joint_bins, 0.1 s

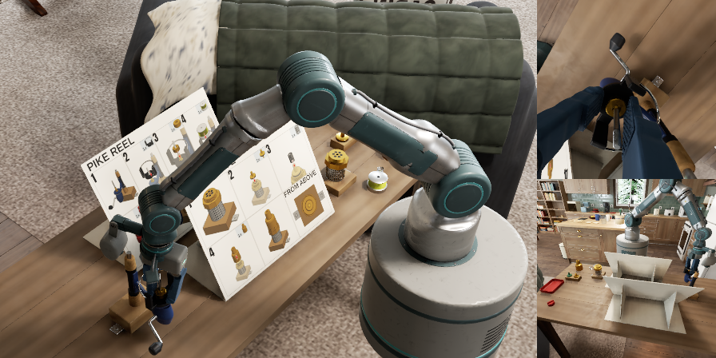R joints -56 46 92 -5 37 123, 390 515 145, 10 5 -99, 89 45 11, 31. Torso joints 263. Base. Camera -522 1134 1410, 52 -55 -66, -70 -71 3

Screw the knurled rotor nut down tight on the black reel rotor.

128 129 127 129 130 122 42 128 128 128 128
